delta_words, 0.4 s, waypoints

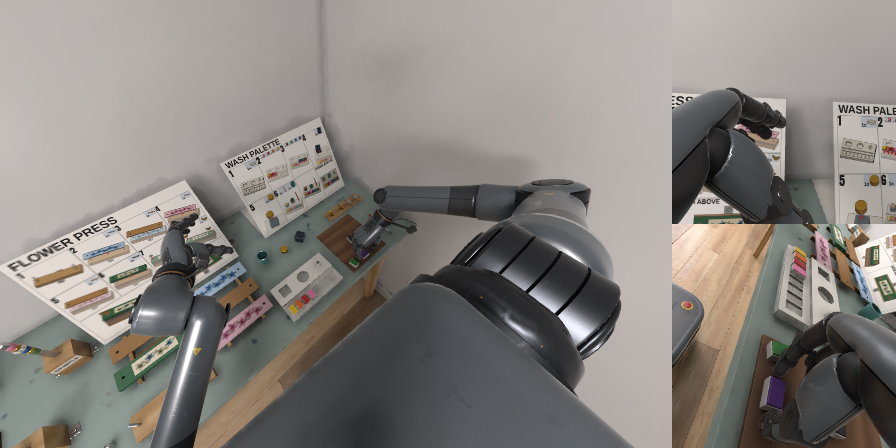R 102 707 419, 0 100 0, -88 0 -47, 22, tips 17 20 124, 26 73 125, 6 44 75, -13 40 67. L -305 462 319, 24 65 73, 79 30 -53, 96, tips 17 13 122, 29 -106 123, 6 -107 125, -18 -107 121. Base. Camera 1535, 0 79 61, 100 0 0

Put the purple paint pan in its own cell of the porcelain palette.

R down 2 away 1 tipaway 0 close 5t500504500i500496500m500499500r500500500 L right 0 B500500500
